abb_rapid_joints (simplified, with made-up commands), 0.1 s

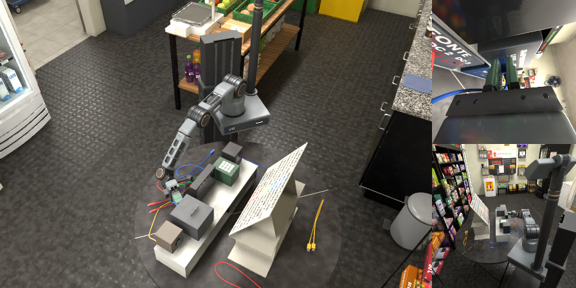R joints 56 85 46 107 71 -43, 575 -467 143, 99 14 0, 0 -2 100, 12. Torso joints 520. Base. Camera 1546 -639 1535, -66 24 -72, 33 94 1
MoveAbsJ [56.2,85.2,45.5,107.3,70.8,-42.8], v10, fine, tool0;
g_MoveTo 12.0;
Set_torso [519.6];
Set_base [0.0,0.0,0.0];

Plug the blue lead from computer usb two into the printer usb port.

MoveAbsJ [55.3,85.5,44.9,107.3,70.3,-42.5], v50, fine, tool0;
g_MoveTo 0.0;
